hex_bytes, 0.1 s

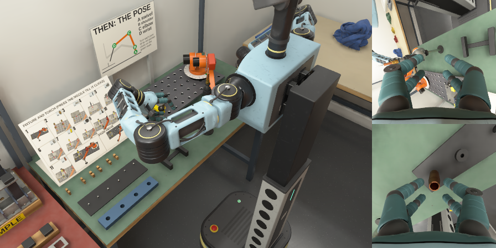R 273 1072 1314, 0 100 0, 98 0 19, 35, tips 19 -26 131, 19 25 131, -19 26 131, -19 -26 131. L -81 857 939, 69 67 28, -60 74 -31, 38, tips 18 27 131, 19 -27 131, -19 -27 131, -19 27 131. Base. Camera 1987, 0 70 71, 100 1 0

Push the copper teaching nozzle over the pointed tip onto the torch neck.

800800800800800800CDF80089A8008007668018007638008008A8801800800800800800800A7D800800800800800800800800800800800800800800800
